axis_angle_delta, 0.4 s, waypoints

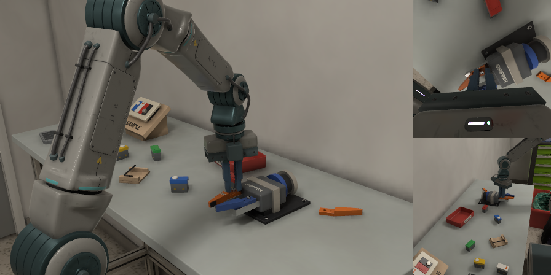R 525 97 73, 1 1 -100, 85 -52 1, 13. Camera -204 -649 550, 63 71 -33, 73 -68 -7

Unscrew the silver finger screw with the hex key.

position: 0.0 0.0 -0.2; rotation: 0.00 0.02 -1.00 32.0; gripper: 0.2
